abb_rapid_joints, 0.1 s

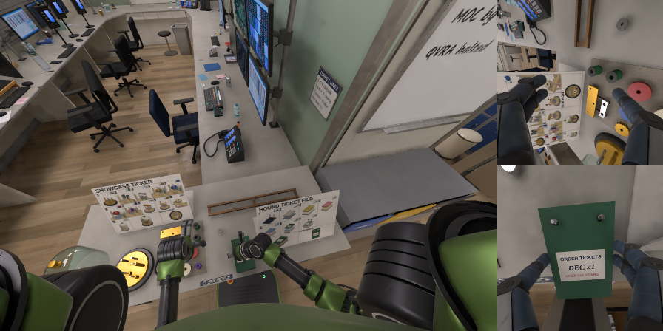R joints -47 -24 105 34 -54 112, 242 12 64, 13 2 -99, 16 -99 0, 89, tips 0 -53 145, 12 54 146, -12 54 146. L joints 4 -38 129 0 -87 1, 326 242 176, 70 7 -71, -71 -6 -70, 98, tips 0 58 145, 12 -57 146, -12 -57 147. Torso joints 843. Base. Camera 104 -7 989, 58 -5 -81, -9 -100 0
T_ROB_R: MoveAbsJ [-47.3,-24.0,104.9,33.7,-54.0,111.6], vmax, fine, tool0;
T_ROB_R: g_MoveTo 89.5;
T_ROB_R: Set_thumb [0.0,-52.8,145.0];
T_ROB_R: Set_index [11.5,53.8,146.4];
T_ROB_R: Set_middle [-11.5,53.7,146.5];
T_ROB_L: MoveAbsJ [4.5,-38.3,129.3,-0.3,-86.5,0.8], vmax, fine, tool0;
T_ROB_L: g_MoveTo 97.8;
T_ROB_L: Set_thumb [0.0,58.1,145.4];
T_ROB_L: Set_index [11.5,-57.0,146.5];
T_ROB_L: Set_middle [-11.5,-56.6,146.7];
Set_torso [842.7];
Set_base [0.0,0.0,0.0];

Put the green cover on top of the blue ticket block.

T_ROB_R: MoveAbsJ [-47.3,-24.0,104.8,33.9,-53.9,111.5], vmax, fine, tool0;
T_ROB_R: g_MoveTo 97.0;
T_ROB_R: Set_thumb [0.0,-57.5,145.0];
T_ROB_R: Set_index [11.5,58.1,146.7];
T_ROB_R: Set_middle [-11.5,57.8,146.7];
T_ROB_L: g_MoveTo 98.6;
T_ROB_L: Set_thumb [0.0,58.6,145.3];
T_ROB_L: Set_index [11.5,-57.6,146.4];
T_ROB_L: Set_middle [-11.5,-56.6,146.6];
Set_base [-0.1,0.1,0.0];
